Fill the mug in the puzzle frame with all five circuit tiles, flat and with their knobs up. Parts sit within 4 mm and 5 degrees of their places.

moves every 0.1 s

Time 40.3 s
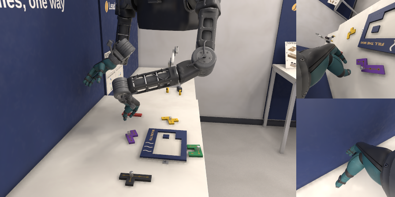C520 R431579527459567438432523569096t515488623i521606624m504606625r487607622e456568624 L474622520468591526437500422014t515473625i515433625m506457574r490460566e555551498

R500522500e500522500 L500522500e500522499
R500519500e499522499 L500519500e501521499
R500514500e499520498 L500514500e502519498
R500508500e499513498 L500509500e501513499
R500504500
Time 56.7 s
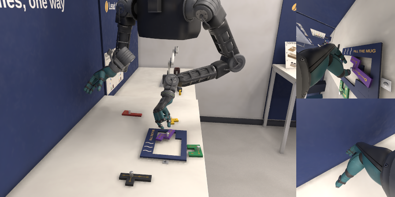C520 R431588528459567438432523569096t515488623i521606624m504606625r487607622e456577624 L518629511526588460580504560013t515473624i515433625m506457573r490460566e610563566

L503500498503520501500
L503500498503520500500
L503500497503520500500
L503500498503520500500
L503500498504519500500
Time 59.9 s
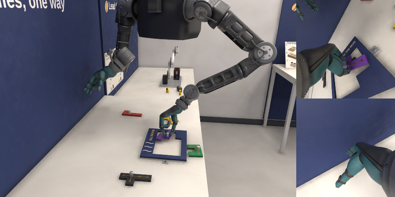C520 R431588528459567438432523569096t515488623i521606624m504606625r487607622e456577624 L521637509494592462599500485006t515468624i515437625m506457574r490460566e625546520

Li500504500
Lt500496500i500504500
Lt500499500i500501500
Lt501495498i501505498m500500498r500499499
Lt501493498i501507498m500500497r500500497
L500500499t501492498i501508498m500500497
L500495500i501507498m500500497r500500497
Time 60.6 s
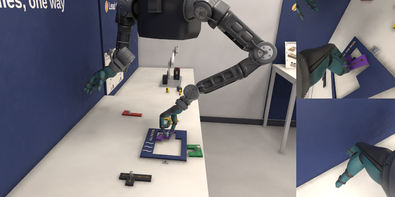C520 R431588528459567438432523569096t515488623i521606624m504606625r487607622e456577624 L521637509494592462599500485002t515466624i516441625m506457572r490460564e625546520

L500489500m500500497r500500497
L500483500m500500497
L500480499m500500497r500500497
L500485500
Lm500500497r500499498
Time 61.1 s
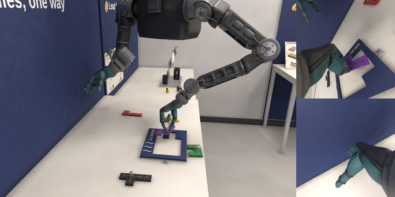C520 R431588528459567438432523569096t515488623i521606624m504606625r487607622e456577624 L521630509494592462599500485002t515466624i516441625m506456568r490460559e627542518

hold
hold
L501500498500498500500m500499498r500499499
L503499497501494500500
L506499495502489500500
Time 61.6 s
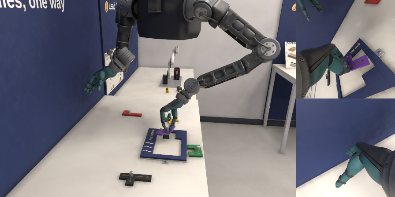C520 R431588528459567438432523569096t515488623i521606624m504606625r487607622e456577624 L521630508496593463599500488002t515466624i516441625m506455565r490458558e627542519

L508499493503486500500
L509501493503485500500
L508502494502486501500
L505508496501491501500
L502513498501496500500
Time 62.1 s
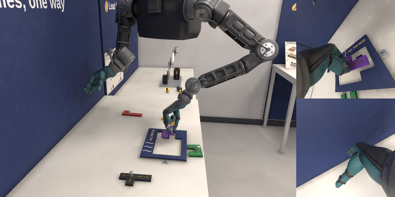C520 R431588528460567438432523569096t515488623i521606624m504606625r487607622e456577624 L525631505503594467599501511003t515466624i516441625m506455564r490458558e629544527

L500514499
L500512500
hold
hold
L500500499
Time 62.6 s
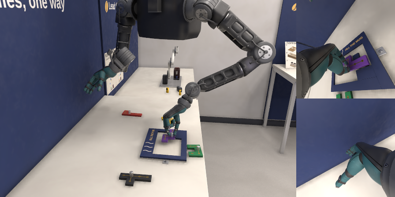C520 R431588528459567438432523569096t515488623i521606624m504606625r487607622e456577624 L525636505503594467599500511003t515466624i516441625m506455564r490458558e628547529

hold
hold
L500501500500499500500
L500502499500499501500
L500503500
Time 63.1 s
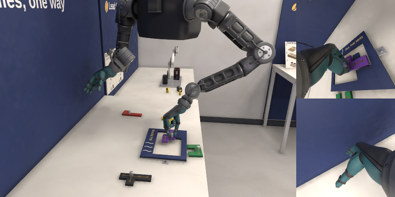C520 R431588528459567438432523569096t515488623i521606624m504606625r487607622e456577624 L525636505503594467599501512003t515466624i516441625m506455564r490458558e627547529

L500503500
L500503500
L500503500
L500503500
L500504501
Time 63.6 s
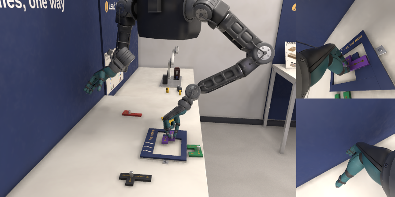C520 R431588528459567438432523569096t515488623i521606624m504606625r487607622e456577624 L525638505503594467599501512003t515466624i516441625m506455564r490458558e627548530

L500504501
L500503501
L500502500
hold
L500500500
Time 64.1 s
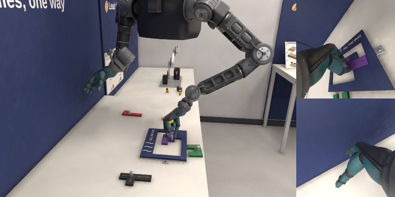C520 R431588528459567438432523569096t515488623i521606624m504606625r487607622e456577624 L525639505503594467599501512003t515466625i516441626m506455564r490458558e627549531

hold
Lt501495499i501505499
Lt500498500i500502500
Lt500501500i500499500
Lt500503500i499497500
Lt500505499i499495499
Lt500507500i499493500m500500502r500501504
Lt500505500m500503505r500501505
Li500497500m500501504r500501506
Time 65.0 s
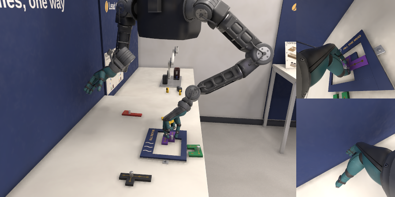C520 R431588528459567438432523569096t515488623i521606624m504606625r487607622e456577624 L525639505503594467599501512013t515473624i515434626m507456567r490459561e627549531

Lr500501504
Lm500500502r500501503
L500499500m500500502r500500502
L500494500m500500502
L500488500m500500502
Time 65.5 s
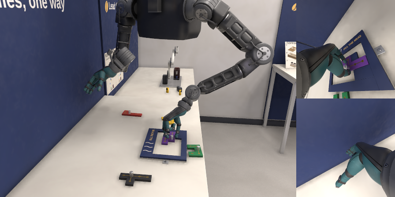C520 R431588528459567438432523569096t515488623i521606624m504606625r487607622e456577624 L525638505503594467599501512014t515474624i515433625m507457570r490460566e627548531

L499482498m500500502
L496481494m500500502
L490487485500501500500m500500502
L484495476499501499500
L478499465m499499502
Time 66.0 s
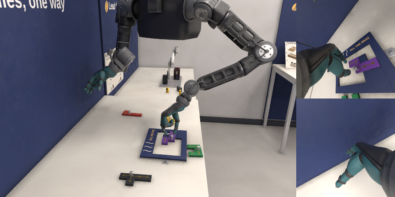C520 R431588528459567438432523569096t515488623i521606624m504606625r487607622e456577624 L522632500503594467599501511014t515474624i515433625m507457573r490460566e626547524

L473499459498500500500
L471499455498500500500
L471500455498500500500
L471500454498500500500
L471500455498500499500
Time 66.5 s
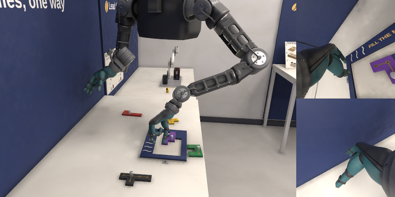C520 R431588528459567438432523570096t515488623i521606624m504606625r487607622e456577624 L507632478504593463599501511014t515474624i515433625m506456574r490460566e613554512

L471500455498501499500
L471500455498501500500
L472500455498500500500
L471500456498500500500
L471501457498501500500
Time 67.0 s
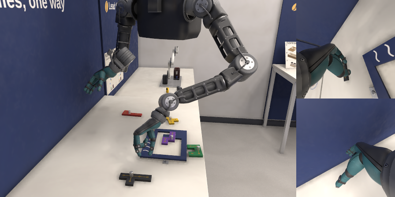C520 R431588528459567438432523570096t515488623i521606624m504606625r487607622e456577624 L492632455504592460599500511014t515474624i515433625m506456574r490460566e595558501

L473501458497501500500
L478503465
L483505474
L491506485499500500500
L496505494
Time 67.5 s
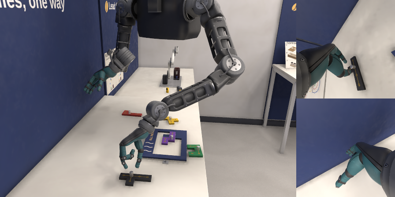C520 R431588527459567438432523570096t515488623i521606624m504606625r487607622e456577624 L481633439504591458600500510014t515474624i515432625m506456574r490460566e581558495

L500503499
hold
hold
L500500500
L500501500
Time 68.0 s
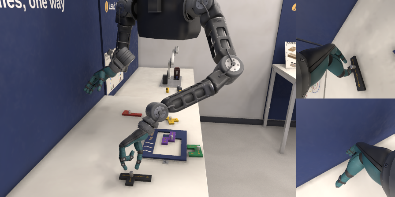C520 R431588528459567438432523569096t515488623i521606624m504606625r487607622e456577624 L481634439504590457600500510014t515474624i515433625m506456574r490460566e580558495

L500504500500499500500
L500507500
L500511501
L500513501
L500512500
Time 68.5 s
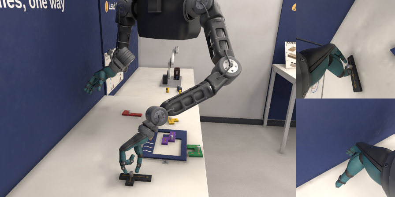C520 R431588528459567438432523569096t515488623i521606624m504606625r487607622e456577624 L481639439505590457599500511014t515474624i515433625m506456574r490460566e579560496

L500508500
L500504500
hold
hold
Lt500495500i500505500
hold
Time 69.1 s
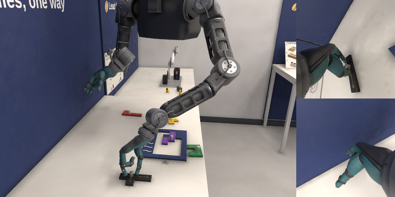C520 R431588528459567438432523569096t515488623i521606624m504606625r487607622e456577624 L481640439505590457599500511013t515473625i515433625m506456574r490460566e578560497

Lt500495500i500505500
Lt500495500i500505500
Lt500495500i500505500
Lt500495500i500505500
Lt500499499i500502499
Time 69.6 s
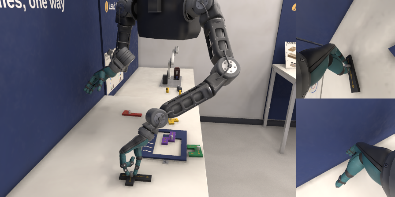C520 R431588528459567438432523569096t515488623i521606624m504606625r487607622e456577624 L481640439505590457599500511003t515466625i515440626m506456574r490460566e578560497

Lt501495498i501506498m500500498r500500499
L500499499t501493497i501507497m500500497r500500497
L500495500t501492498
L500489500i501506498m500500497r500500497
L500483500m500500497r500500497
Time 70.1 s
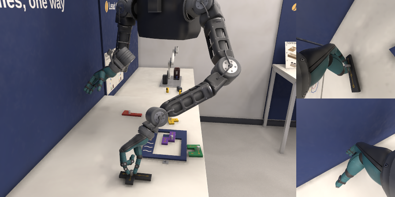C520 R431588528459567438432523569096t515488623i521606624m504606625r487607622e456577624 L481638439504590457599500511002t515466624i516441625m506456572r490460563e579560496

L500480499m500500497
L500485499m500500497r500500497
hold
Lt500493498m500500497r500499498
hold
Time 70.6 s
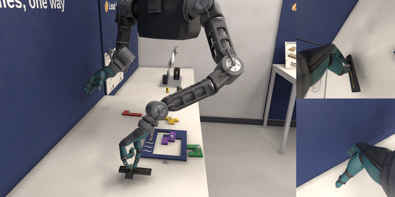C520 R431588528459567438432523569096t515488623i521606624m504606625r487607622e456577624 L481633439505590457599500511003t515466624i516441625m506455567r490459559e581558495

Lm500500497r500499499
L502497503500502500500
L505494507500505500500
L512493512500510499500
L516493517500514499500
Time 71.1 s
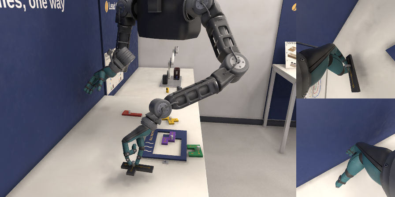C520 R431588528459567438432523569096t515488623i521606624m504606625r487607622e456577624 L484631443501590457600499501003t515466624i516441625m506455565r490458558e585556494

L520495521500517500500
L521497524500518500500
L522499525500519500500
L521500524500520500500
L522500523500520500500
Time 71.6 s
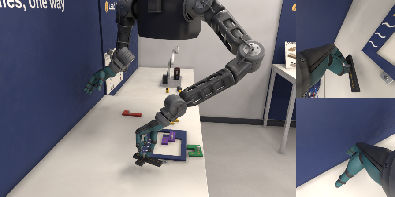C520 R431588528460567438432523569096t515488623i521606624m504606625r487607622e456577624 L495630454487590458595499469003t515466624i516441625m506455565r490458558e598543488

L522500524500520500500
L523500524500519500500
L523500524500519500500
L522500524500520500500
L521500524500520500500
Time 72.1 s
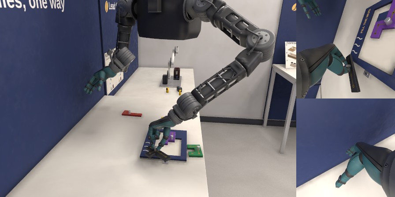C520 R431588528460567438432523569096t515488623i521606624m504606625r487607622e456577624 L506630467474590464579499439003t515466624i516441625m506455565r490458558e605532485

L521499524500520500500
L521500524500520500500
L522500523500520500500
L521500523500519500500e509492503
L521500523499519500500
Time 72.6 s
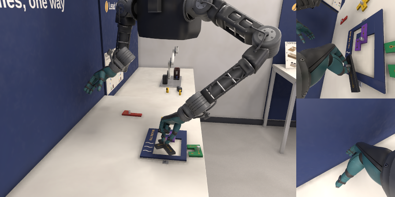C520 R431588528460567438432523569096t515488623i521606624m504606625r487607622e456577624 L517630479463589474554498416002t515466624i516441625m506455565r490458558e612530488

L521500523499520500500
L522500524500520500500
L522500522500519500500
L521500522500519500500
L519500521500518500500
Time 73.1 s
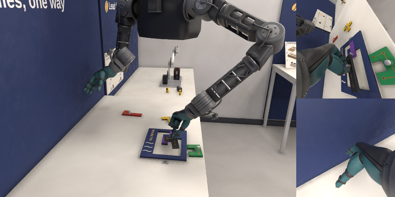C520 R431588528460567438432523569096t515488623i521606624m504606625r487607622e456577624 L528629491456589487523498403002t515466624i516441625m506455565r490458558e615526489

L516502518500515500500
L512505514500511500500
L507508508500506500500
L503512503500503500500
L501512500
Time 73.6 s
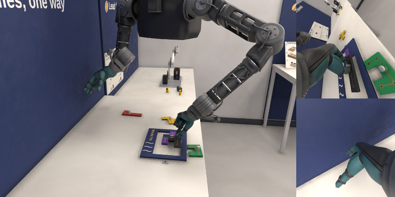C520 R431588528459567438432523569096t515488623i521606624m504606625r487607622e456577624 L532633496454589494509497400002t515466624i516441625m506455565r490458558e616527490

L500510500
L500506500
hold
hold
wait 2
L500500500501499500500
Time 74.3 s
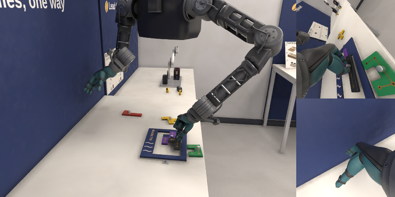C520 R431588528459567438432523569096t515488623i521606624m504606625r487607622e456577624 L532635496455589494509497400002t515466624i516441625m506455565r490458558e615529490

L500502500501498500500
L500503500
L500503499
L500503499
L500504500
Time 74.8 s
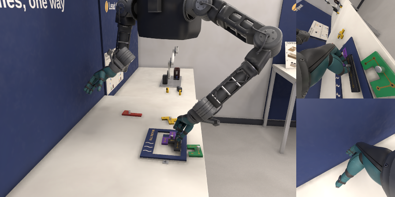C520 R431588528459567438432523569096t515488623i521606624m504606625r487607622e456577624 L532637496455589494511498401002t515466624i516441625m506455565r490458558e614530490

L500504501
L501504501
L501504501
L501504501t502493498r500499499
hold
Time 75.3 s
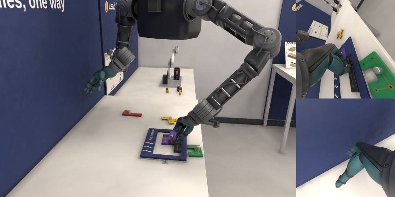C520 R431588528459567438432523569096t515488623i521606624m504606625r487607622e456577624 L532639496455589494511498401003t515466624i516441625m506455565r490458558e614531491

L500501500
Lt501494498i501505499
Lt500496499i500503500m500500501r500501501
Lt500497499i500502499
Lt500499500i500501500r500500501
Lt500501500i500499499m500500499r500499499
Lt500503500i500497500m500500499
Lt501505500i500495500
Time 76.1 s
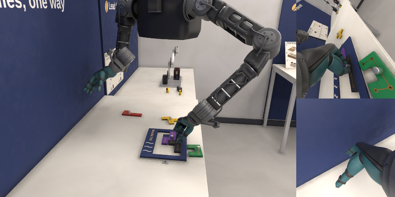C520 R431588528459567438432523569096t515488623i521606624m504606625r487607622e456577624 L532639496455589494511498401006t515468624i516438625m506455565r490457557e614531491

Lt500507500i499494500m500502503r500502504
Lt500505500m500502504r500502506
Lm500500503r500502506
L500499500m500500502r500501505
L500493500m500500502
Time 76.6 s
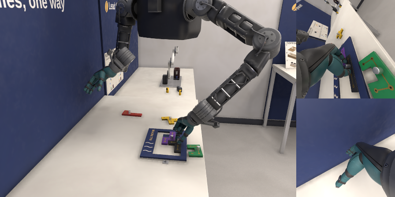C520 R431588528459567438432523569096t515488623i521606624m504606625r487607622e456577624 L532639496455589494511498401014t515473624i515433625m506457568r490460564e614531491

L500487500m500500502r500500502
L498482502500499501500m500500502
L494481507501498501500m500500502e504487496
L487487517501495500500m500500502
L480495527500493499500m500500502
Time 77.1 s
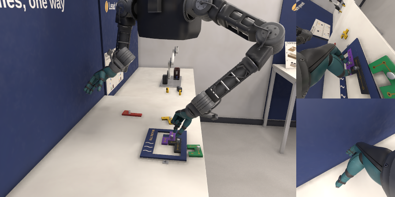C520 R431588527459567438432523569096t515488623i521606624m504606625r487607622e456578624 L529631500455589492515499401014t515474624i515433625m506457571r490460566e616526490

L473500539501491499500m500500502
L468500544501489499500m500500502
L467500546500488499500m500499502
L466499546500488500500
L466499547501488500500
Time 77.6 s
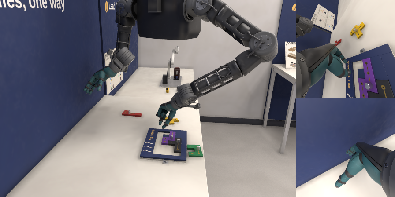C520 R431588528459567438432523570096t515488623i521606624m504606625r487607622e456577624 L514632523458590484534499406014t515474624i515433625m506457574r490460566e611534491

L466499548501489500500
L466500547501488500500
L466500546501488499500
L467500546500488499500
L466499545500488499500
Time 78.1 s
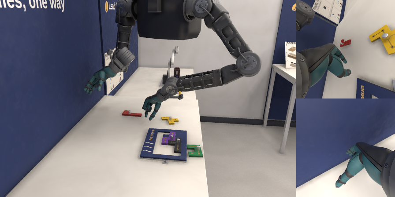C520 R431588528459567438432523570096t515488623i521606624m504606625r487607622e456577624 L497632547463590478552500415014t515474624i515433625m506457574r490460566e605555505

L467500545500487500500
L466500545500487500500
L467500546500488500500e480530566
L466500546501489499500e477524567
L467501546501489499500e475518566
